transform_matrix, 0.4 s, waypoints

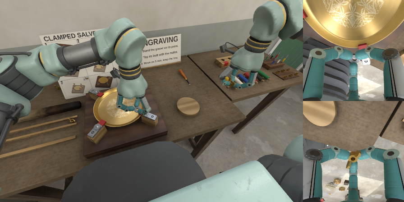R 365 -442 955, 0 0 -100, -19 -98 0, 13, tips 0 -16 132, 13 7 132, -11 6 132. L 381 -52 924, -8 2 -100, 87 -49 -8, 15, tips 0 13 132, 10 -5 131, -20 -12 132. Base. Head -17 49. Camera 100 -26 1289, 63 -19 -75, -30 -95 0
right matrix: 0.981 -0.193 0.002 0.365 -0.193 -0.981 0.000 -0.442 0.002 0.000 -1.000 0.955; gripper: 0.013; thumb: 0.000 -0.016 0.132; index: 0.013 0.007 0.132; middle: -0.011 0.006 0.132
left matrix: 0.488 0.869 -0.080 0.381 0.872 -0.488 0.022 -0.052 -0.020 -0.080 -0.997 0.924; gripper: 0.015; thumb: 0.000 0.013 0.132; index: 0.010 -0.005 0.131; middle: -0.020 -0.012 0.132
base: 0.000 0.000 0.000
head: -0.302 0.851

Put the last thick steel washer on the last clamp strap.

right gripper: 0.000; thumb: 0.000 -0.012 0.129; index: 0.009 0.002 0.129; middle: -0.009 0.004 0.131
left matrix: 0.488 0.867 -0.100 0.360 0.872 -0.488 0.021 -0.092 -0.031 -0.097 -0.995 0.911; gripper: 0.001; thumb: 0.000 0.010 0.130; index: 0.003 -0.004 0.127; middle: -0.012 -0.008 0.127
head: -0.300 0.851
